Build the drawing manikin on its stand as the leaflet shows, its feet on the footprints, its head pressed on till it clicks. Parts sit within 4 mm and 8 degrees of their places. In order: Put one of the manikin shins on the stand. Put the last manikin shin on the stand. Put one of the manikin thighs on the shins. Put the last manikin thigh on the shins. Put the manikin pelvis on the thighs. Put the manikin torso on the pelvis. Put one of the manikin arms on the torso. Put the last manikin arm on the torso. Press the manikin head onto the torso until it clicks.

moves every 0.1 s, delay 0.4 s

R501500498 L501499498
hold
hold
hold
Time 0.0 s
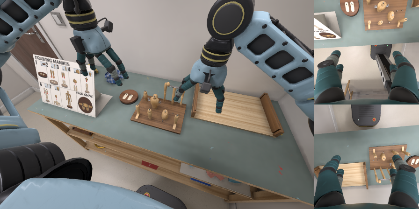C550 R532570314500600499407500537112t519434631i519566631m481566631r481434631e588547273 L457557331500600500593500463112t519566631i519434631m481434631r481566631e396537301 E522550

R500499499
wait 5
B500502496
B498507485
L500500499 B497515469
B496523454
B495529442
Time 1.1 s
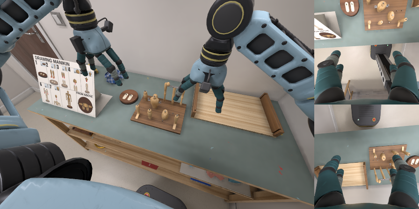C550 R532570314500600499407500537112t519434631i519566631m481566631r481434631e588547273 L457557331500600500593500463112t519566631i519434631m481434631r481566631e396537301 E522550

L498500500 B494533433
B494536427
B494537425
B494537426
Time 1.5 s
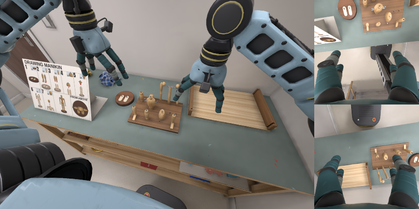C550 R532570314500600499408500539112t519434631i519566631m481566631r481434631e586547272 L457557332500600500592500461112t519566631i519434631m481434631r481566631e395537303 E522550

B494534430
B495530438
B495524450
B496518464
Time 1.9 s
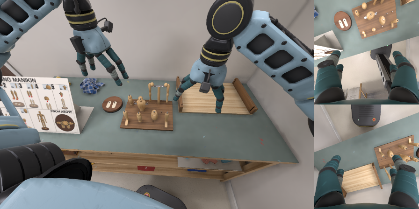C551 R533570312500600499408500538112t519434631i519566631m481566631r481434631e588548271 L458558330500600500592500462112t519566631i519434631m481434631r481566631e397538300 E522550

B498511479
hold
hold
hold
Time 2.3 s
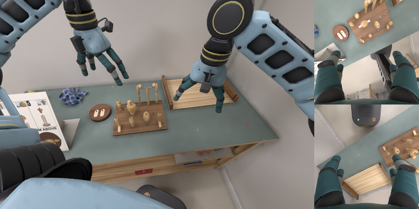C550 R537573317500600499408500538112t519434631i519566631m481566631r481434631e592550275 L461561335500600500592500462112t519566631i519434631m481434631r481566631e401540305 E522550

hold
hold
hold
hold
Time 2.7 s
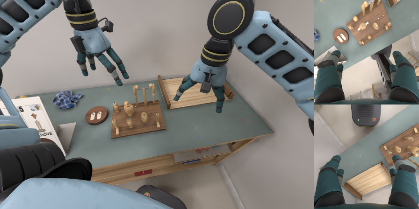C550 R530572318500600499407500537112t519434631i519566631m481566631r481434631e586550277 L454560334500600500593500463112t519566631i519434631m481434631r481566631e394540303 E522550

hold
hold
E507499
E530496
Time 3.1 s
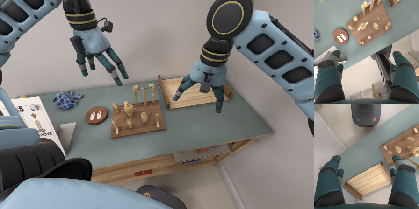C550 R533571313500600499407500538112t519434631i519566631m481566631r481434631e589548272 L458558330500600500593500463112t519566631i519434631m481434631r481566631e397538300 E522550

E562492
E591488
E602487
E590488
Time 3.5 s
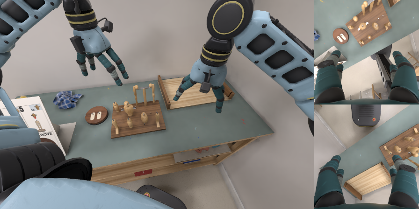C550 R534571313500600499407500538112t519434631i519566631m481566631r481434631e589548272 L458558330500600500593500463112t519566631i519434631m481434631r481566631e397538300 E522550

E560492
hold
hold
hold
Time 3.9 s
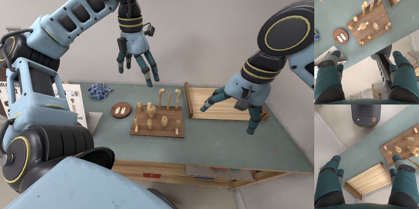C548 R554570300500600499420500561112t519434631i519566631m481566631r481434631e597547246 L486558337500600500580500440112t519566631i519434631m481434631r481566631e419538323 E540547

hold
hold
hold
L500500498500499500500t500494500i500506500m500506500r500494500
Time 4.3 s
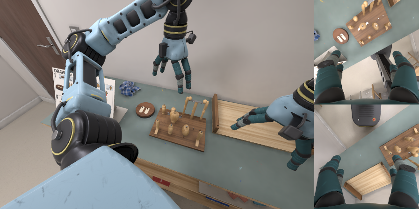C546 R568569286500600499437500578112t519434631i519566631m481566631r481434631e597546223 L511557337500600500563500422112t519566631i519434631m481434631r481566631e443537340 E551546

L500501499500498500500t500488500i500512500m500512500r500488500
L500503499500496500500t500488500i500512500m500512500r500488500
L499505499500494500500t500489500i500511500m500511500r500489500
L499507499500492500500t500489500i500511500m500511500r500489500
L498508499500490500500t500489500i500511500m500511500r500489500
L498510500501487500500t500489500i500511500m500511500r500489500
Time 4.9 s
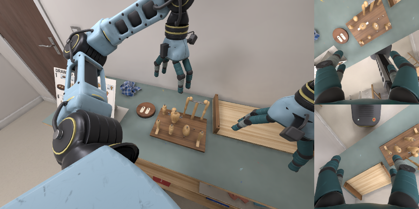C546 R569569285500600499438500578112t519434631i519566631m481566631r481434631e597547222 L512557337500600500563500423099t519557631i519442631m481442631r481558631e444537341 E552546

L498512500501484500500t500489500i500511500m500511500r500489500
L498515500500481500500t500489500i500511500m500511500r500489500
L497516500500480500500t500495500i500511500m500511500r500489500
L497518501500478500500t500495500i500505500m500505500r500495500
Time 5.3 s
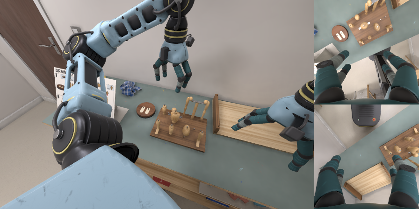C546 R569569285500600499438500578112t519434631i519566631m481566631r481434631e597547222 L511560338500600500570500429073t519543631i519455631m481455631r481545631e443538340 E552546

L496518501500476500500t500499499i500501499m500501499r500499499
L496519500500475500500t500494499i500506499m500506499r500494499
L497519500500475500500t500499500i500501500m500501500r500499500
L497520501500476500500t500497499i500506499m500506499r500494499
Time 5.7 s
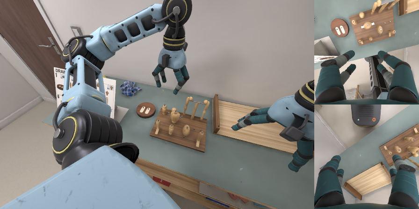C546 R569569285500600499438500578112t519434631i519566631m481566631r481434631e597547222 L511565338500600500584500445050t519533631i519467632m481467632r481533632e441540340 E552546

L497519501500476500500t500501500i500499500m500499500r500501500
L497520501501475500500i500499500m500499500
L497520501501475500500r500502501
L498521501501475500500
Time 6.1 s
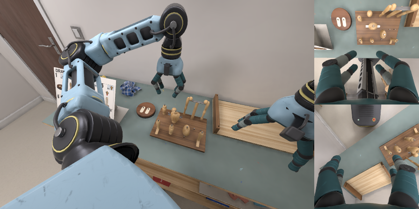C546 R569569285500600499438500578112t519434631i519566631m481566631r481434631e597547222 L509571339500600500596500471043t519529631i519470631m481470631r481530631e438543340 E552546

L497521501500476500500
L497521501500476500500
L497521501500475500500
L497520501500475500500
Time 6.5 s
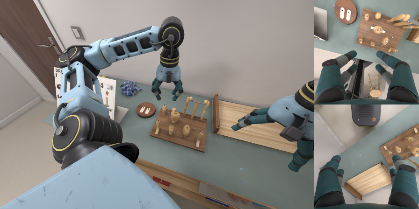C546 R569569285500600499438500578112t519434631i519566631m481566631r481434631e597547222 L508578340500600500600500499043t519529631i519470631m481470631r481530631e436545339 E552546

L497519501500475500500
L496519501500476500500
L496520501500476500500
L496521501501475500500
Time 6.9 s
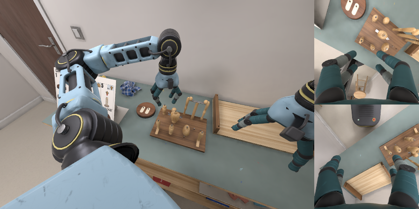C546 R569569285500600499438500578112t519434631i519566631m481566631r481434631e597547222 L507586341500600500596500527043t519529631i519470631m481470631r481531632e434548338 E552546

L496520501501475500500
L496519501501475500500
L496519501500476500500
L497519500500476500500
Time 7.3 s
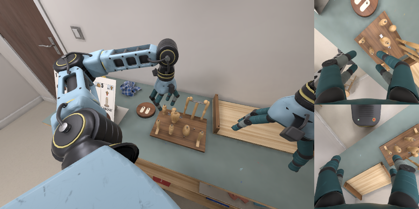C546 R569569285500600499438500578112t519434631i519566631m481566631r481434631e597547222 L506592341500600500585500553043t519529631i519470631m481470631r481531632e432549337 E552546

L497519500500477500500
L497517500500479500500
L497515500500481500500
L498513500500484500500
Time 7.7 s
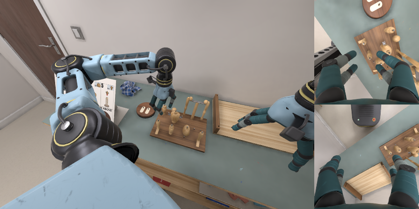C546 R569569285500600499438500578112t519434631i519566631m481566631r481434631e597547222 L505599342499600500566500575043t519529631i519470631m481470631r481531632e430551336 E552546

L499511500501486500500
L499509500501489500500
L499506500501491500500
L499504499500494500500
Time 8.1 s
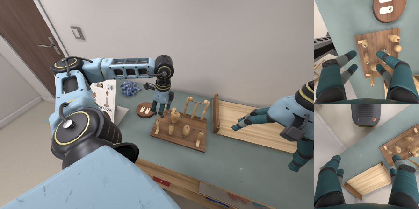C546 R569569285500600499438500578112t519434631i519566631m481566631r481434631e597547222 L504605343499600500547501589043t519529631i519470631m481470631r481531632e429552335 E552546

L499502499500496500500
L500501499
hold
hold
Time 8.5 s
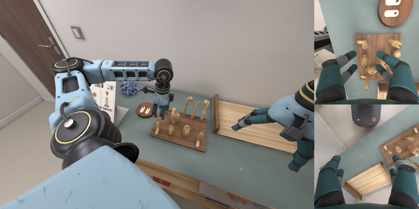C546 R569569285500600499438500578112t519434631i519566631m481566631r481434631e597547222 L504608343499600500535500594043t519529631i519470631m481470631r481531632e428552335 E552546

hold
hold
L500499498
L500498497
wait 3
L500504498
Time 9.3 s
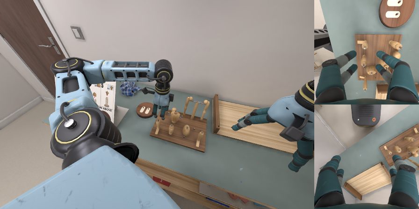C546 R569569285500600499438500578112t519434631i519566631m481566631r481434631e597547222 L504609343499600500532500595043t519529631i519470631m481470631r481531632e428552335 E552546

L500510497
L501519496
L501526495
L501531495
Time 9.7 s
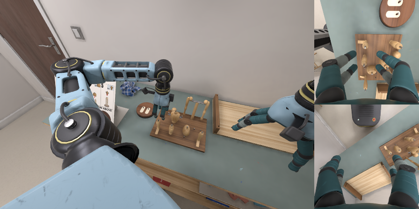C546 R569569285500600499438500578112t519434631i519566631m481566631r481434631e597547222 L504609343499600500532500595043t519529631i519470631m481470631r481531632e428552335 E552546

L501533495
L501533496501499499500
L500532497
L499526498
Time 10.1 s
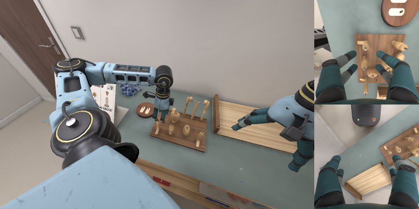C546 R569569285500600499438500578112t519434631i519566631m481566631r481434631e597547222 L504615342499600500533500595044t519529631i519470631m481470631r481531632e429553335 E552546

L499520498
L499511499
hold
hold
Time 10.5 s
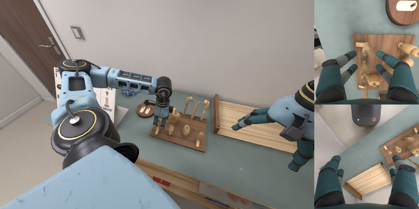C546 R569569285500600499438500578112t519434631i519566631m481566631r481434631e597547222 L505625341499600500532500595044t519529631i519470631m481470631r481531632e431554336 E552546

hold
Lt500495500i500506500m500506500r500493499
Lt500489500i500512500m500512500r500487499
Lt500489500i500512500m500512500r500487499
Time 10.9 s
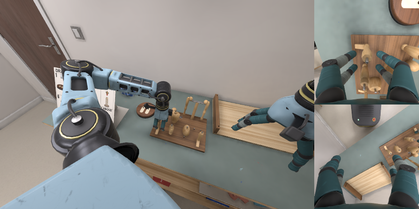C546 R569569285500600499438500578112t519434631i519566631m481566631r481434631e597547222 L504631341500600500532500595044t519529631i519470631m481470631r481531632e431554337 E552546

Lt500489500i500512500m500512500r500488500
Lt500499499i500503499m500503499r500497499
Lt500494498i500510497m500510497r500491497
Lt500488495i500518492m500517492r500483492
Lt500485494i500522490m500520491r500480491
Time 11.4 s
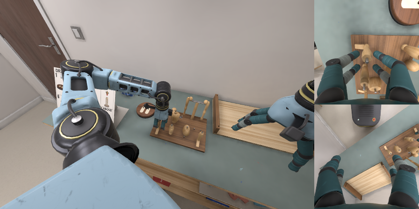C546 R569569285500600499438500578112t519434631i519566631m481566631r481434631e597547222 L504631341500600501532500595025t519520631i519479631m481479631r481521631e431554337 E552546

Lm500514493r500486493
Lt500485495i500523490m500511495r500489495
Lt500488496i500520492m500508497r500492497
Lt500493498i500513496m500501500r500499500
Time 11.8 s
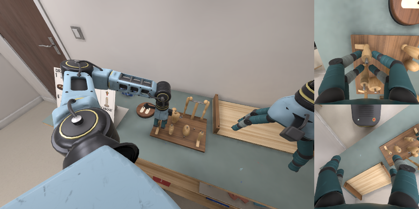C546 R569569285500600499438500578112t519434631i519566631m481566631r481434631e597547222 L504631341500600501532500595017t519517630i519483630m481490628r481510628e431554337 E552546

Lt500494499i500510497m500499501r500501501
hold
Li500511496
hold
hold
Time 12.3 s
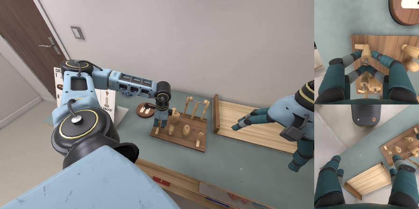C546 R569569285500600499438500578112t519434631i519566631m481566631r481434631e597547222 L504631341500600501532500595017t519516630i519483631m481493627r481506627e431554337 E552546

L500498498
L500496498
L500493499
L500489499
L500485499
L500481499
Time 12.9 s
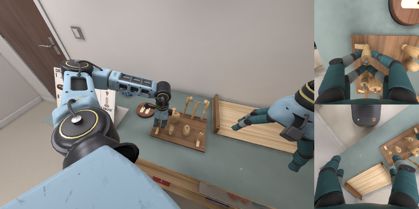C546 R569569285500600499438500578112t519434631i519566631m481566631r481434631e597547222 L504630341500600501532500595017t519517631i519483631m481492628r481507628e431554337 E552546

L499478502
L496477506
L491480513
L487487519t500492497i500512496m500502499r500498499
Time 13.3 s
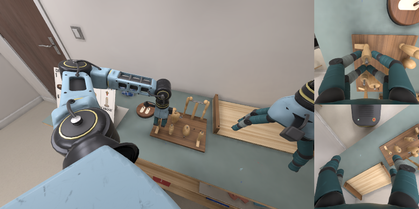C546 R569569285500600499438500578112t519434631i519566631m481566631r481434631e597547222 L505627341500600501532499595017t519516631i519483631m481492628r481507628e431554336 E552546

L484493524t500493497i500511496m500501499r500499499
L483497526
L483499526t500494498
L483499525500500500500
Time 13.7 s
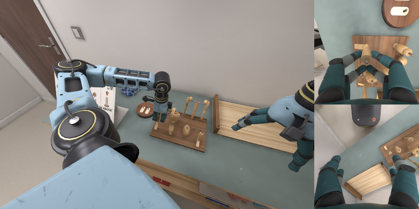C546 R569569285500600499438500578112t519434631i519566631m481566631r481434631e597547222 L503620344500600501532500595017t519516631i519483631m481492628r481507628e428553335 E552546

L483499525
L482499526
L483499526
L483499527
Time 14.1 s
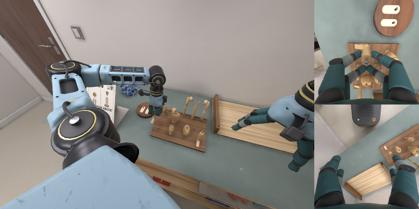C546 R569569285500600499438500578112t519434631i519566631m481566631r481434631e597547222 L498619353500600500532500595017t519516631i519483631m481493628r481507627e425553332 E552546

L483499527500499501500
L483499527
L484498526
L484498525t500493498i500512496m500502500r500498500
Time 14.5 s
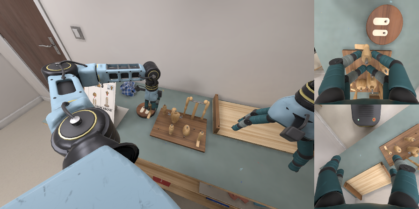C546 R569569285500600499438500578112t519434631i519566631m481566631r481434631e597547222 L492619362500600500532500595017t519516631i519483631m481493627r481507627e423553331 E552546

L484498524
L484499523i500511496m500501500r500499500
L485501520
L488504516
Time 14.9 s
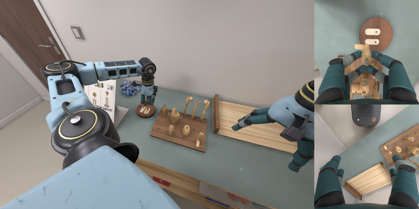C546 R569569285500600499438500578112t519434631i519566631m481566631r481434631e597547222 L487619371499600499531501595017t519516631i519483631m481493627r481507627e423553331 E552546

L492507510
L496509505
L498508501
L499506499
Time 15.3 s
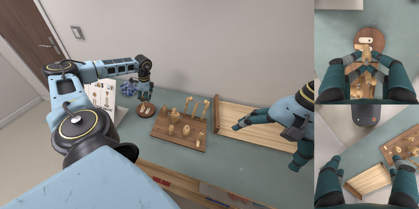C546 R569569285500600499438500578112t519434631i519566631m481566631r481434631e597547222 L481619379499600499531501595017t519516631i519483631m481493628r481507628e423553331 E552546

hold
L500501498
hold
hold
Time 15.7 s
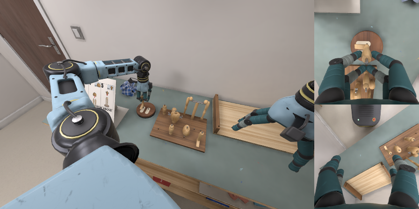C546 R569569285500600499438500578112t519434631i519566631m481566631r481434631e597547222 L480622381499600499531501595017t519516631i519483631m481493628r481507628e424553331 E552546

hold
L500500499
L499501500
L499502500
L499503500
L500503499
L500503499
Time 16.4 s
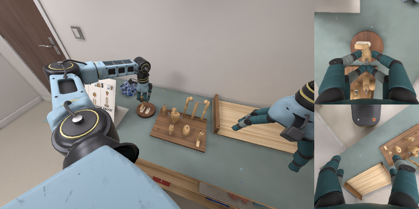C546 R569569285500600499438500578112t519434631i519566631m481566631r481434631e597547222 L480623381499600500531501595017t519516631i519483631m481493628r481507628e424553331 E552546

L499503498
L499503499
L499503499
L499503499
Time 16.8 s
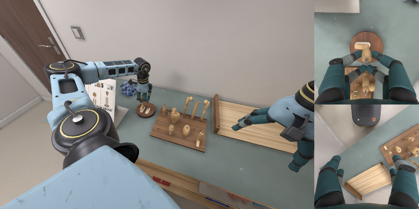C546 R569569285500600499438500578112t519434631i519566631m481566631r481434631e597547222 L480624381499600499531501595017t519516631i519483631m481493628r481507628e424553332 E552546

L500503498
L500504498
L500504498
L499504499
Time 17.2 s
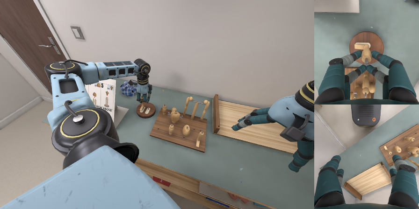C546 R569569285500600499438500578112t519434631i519566631m481566631r481434631e597547222 L480626381499600499531501595017t519516631i519483631m481493628r481507628e424553332 E552546

L499504499
L499503499
L500502498
L500501498
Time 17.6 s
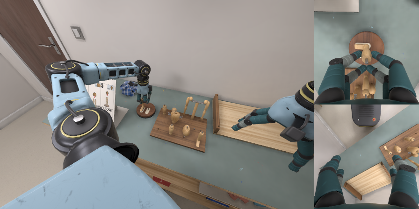C546 R569569285500600499438500578112t519434631i519566631m481566631r481434631e597547222 L480627381499600499531501595017t519516631i519483631m481493628r481507628e424554332 E552546

hold
hold
hold
hold
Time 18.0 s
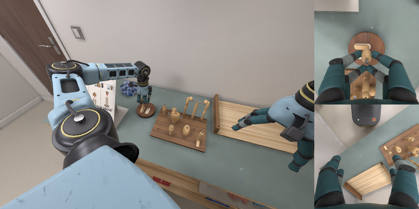C546 R569569285500600499438500578112t519434631i519566631m481566631r481434631e597547222 L479629381499600499531501595017t519516631i519483631m481493628r481507628e425554332 E552546

L500501499t500492497i500513495m500503498r500497498
L500502499t500490496i500516494m500505497r500495497
Lt500489495i500518492m500507496r500493496
L500502499t500488495i500520491m500509495r500491495
L500499499t500486494i500523489m500512494r500488494
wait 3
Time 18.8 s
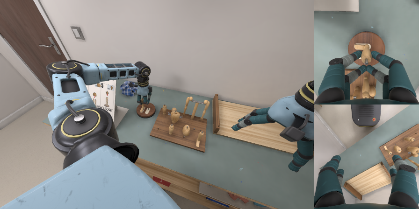C546 R569569285500600499438500578112t519434631i519566631m481566631r481434631e597547222 L480629381499600500531501595016t519516630i519484630m481494627r481506627e425554333 E552546

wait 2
Lt500492497i500513495m500506497r500494497
Lt500499500i500501500m500501500r500499500
Lt500502500i500498500m500498500r500502500
Lt500504500i500496500m500496500r500504500
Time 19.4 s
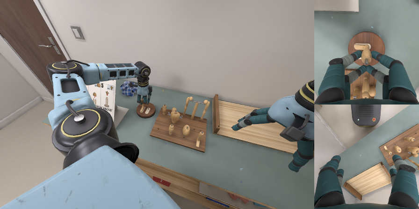C546 R569569285500600499438500578112t519434631i519566631m481566631r481434631e597547222 L480629381499600500531501595017t519516630i519483630m481494627r481506627e425554332 E552546

Lt500509500i500491500m500488501r500513501
Lt500512501i500488500m500483503r500517503
Lt500508501i500492500m500484503r500516503
Lm500489502r500511502
Lm500493501r500507501
hold
